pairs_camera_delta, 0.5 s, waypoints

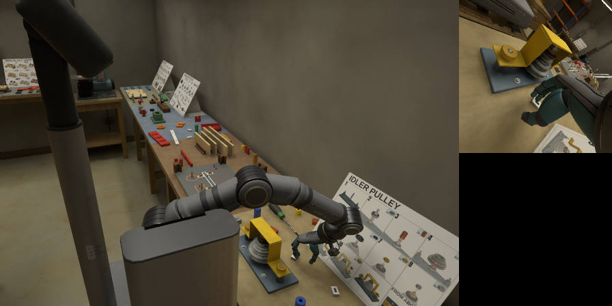R 241 337 990, -2 91 42, -81 -26 52, 34, tips 13 16 104, 18 63 105, 4 63 105. Base. Camera 765, 2 -91 -42

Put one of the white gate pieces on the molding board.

position x=-13 y=-4 z=+38 rotation rx=-0.3 ry=+5.5 rz=+2.2 grip=+1 thumb thumb_x=+0 thumb_y=+1 thumb_z=+0 index index_x=+0 index_y=+0 index_z=+0 middle middle_x=+0 middle_y=+0 middle_z=+0 | base forward=+0 left=+0 turn_left=+0.0
